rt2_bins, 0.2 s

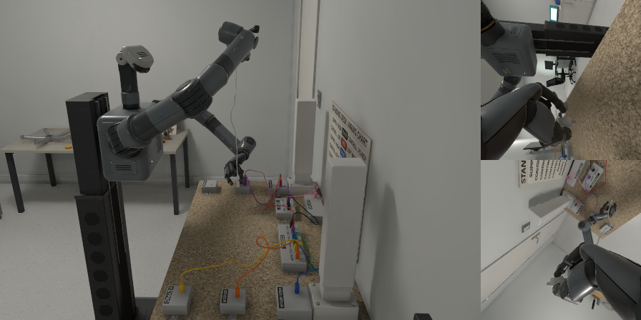R 473 197 727, 10 96 26, 13 25 -96, 3, tips 15 32 123, 24 58 125, 6 45 63, -14 43 56. L 432 193 138, 26 -73 -63, 86 47 -20, 16, tips 17 -24 124, 26 -69 125, 6 -43 75, -13 -40 67. Base. Camera 497 -1399 808, -3 94 -34, 100 3 0

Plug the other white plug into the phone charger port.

0 128 128 128 128 128 128 255 128 128 128 128 128 128 128 128 128 128 128 128 129 125 128 128 128 128 214 128 128 128 128 128 128 128 128 128 128 128 128 128 128 128
